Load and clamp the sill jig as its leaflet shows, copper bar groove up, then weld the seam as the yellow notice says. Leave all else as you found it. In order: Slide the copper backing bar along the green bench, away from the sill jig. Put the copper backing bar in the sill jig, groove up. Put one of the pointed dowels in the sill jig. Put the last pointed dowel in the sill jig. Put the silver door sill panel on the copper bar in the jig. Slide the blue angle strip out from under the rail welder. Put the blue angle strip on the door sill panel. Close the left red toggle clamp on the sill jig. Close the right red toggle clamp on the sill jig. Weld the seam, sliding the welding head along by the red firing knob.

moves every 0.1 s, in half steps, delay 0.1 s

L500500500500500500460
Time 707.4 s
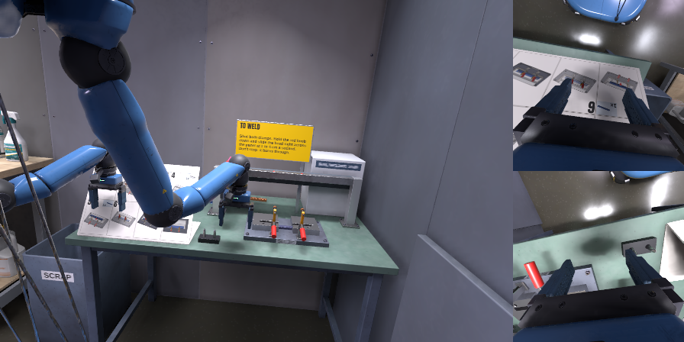C514 R489613471500600500400500507094e444572407 L370607477500600500400500507094e332574411

R496496499504502497500 L485500494502502498460
R489490494509504495500 L464500487508504497460
R482482489517504489500 L436500481511506494460
R476472486522506486500 L413498477513508492469
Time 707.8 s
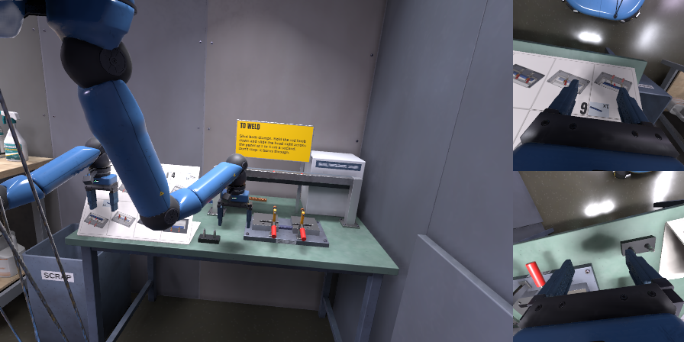C514 R488612470503600505400503509094e443573404 L364608475502600504400502509064e329576408

R471468484526508486500 L401498485513510492500
R473470484526508486500 L397500500511512492500
R478476487523508488500 L397502516509512495500
R485484492519506491500 L400502532508510497500
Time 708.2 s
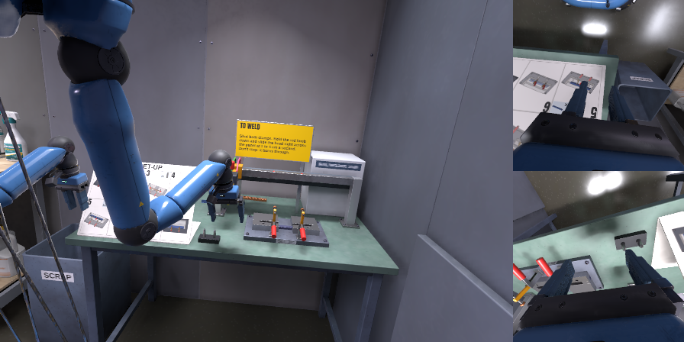C514 R481604466516595525402512517094e432578389 L339607474510599513402508519040e318579394

R491490497511502494500 L406500545506510497500
L409496554502512500500
L410494560500512500500
R500500500500500500500 L412492562500512500500
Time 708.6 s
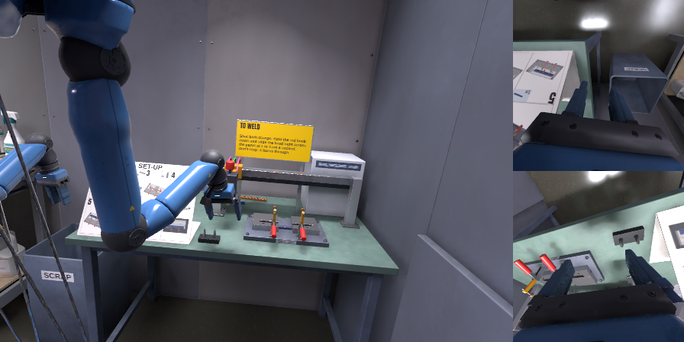C514 R480603466519594530403514518094e429579386 L319607485514598514404509527040e315578402

L415490564500512500500
L417486565498510498500
L419482567498510498500
L419478567498512498500
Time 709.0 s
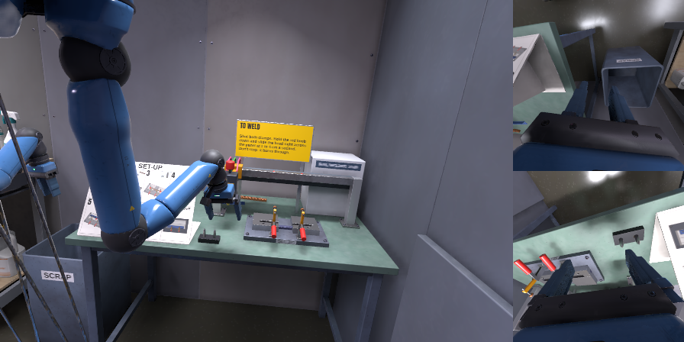C514 R480603466519594530403514518094e429579386 L300604500517598512407512536040e308572419

L417478567496512499500
L419476565496512499500
R500500500 L421474563495514497500
L424470560493514495500
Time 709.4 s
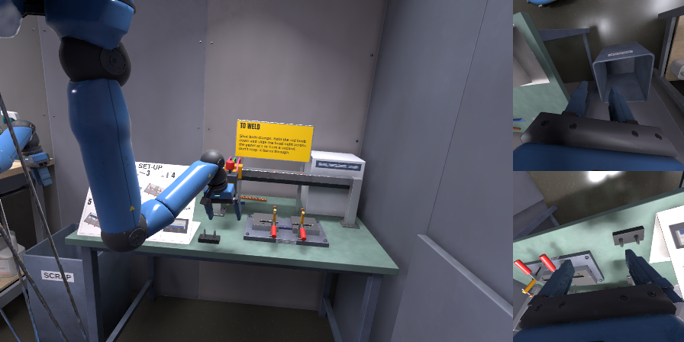C514 R480603466519594530403514518094e429579386 L282599515520598506412516545040e297560438

L433470553495510497500
L446476541496508499500
L465484524
L487492510500502500500
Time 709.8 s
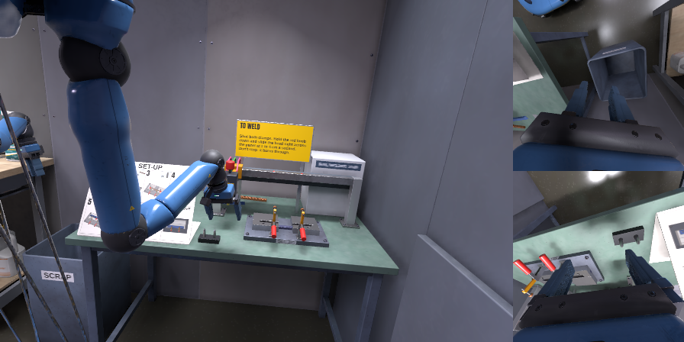C514 R480603466519594530403514518094e429579386 L269594524523597501415520549040e288545450

hold
hold
hold
B501498495
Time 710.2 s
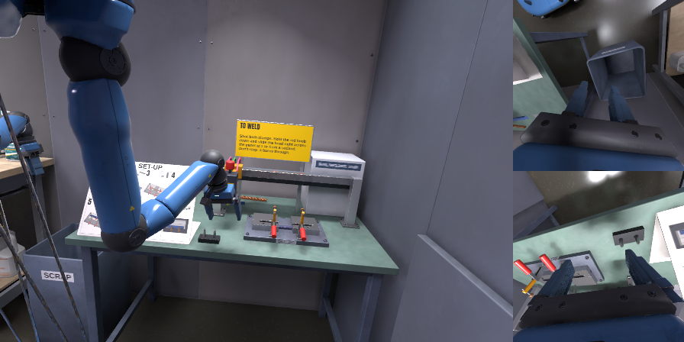C514 R480603466519594530403514518094e429579386 L269594524523597501416520550040e288544451

B505493484
B510487468
L507498503 B514481454
B516476443
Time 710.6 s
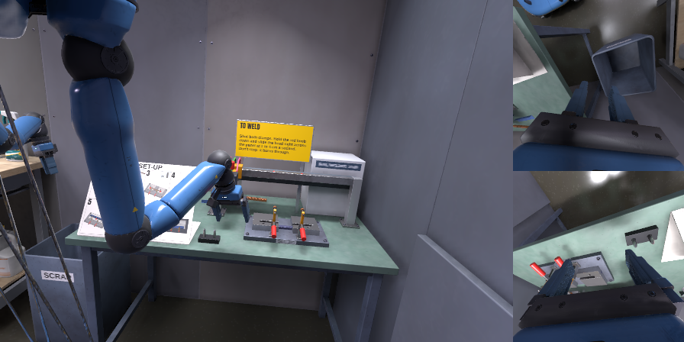C514 R490602460522593529404514525094e434579385 L284594533524597499419520556040e296545457

B518472436
B519471433
B518472434
B516474438
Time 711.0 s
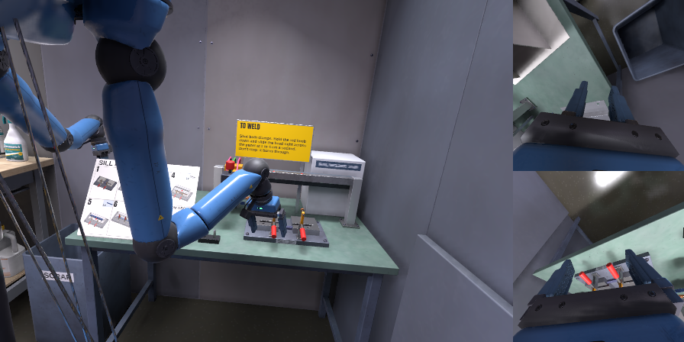C514 R526603438527594523412514546094e454579376 L341594555522597494434520572040e337544480

B514478447
B512484459
B508490474
B503496489
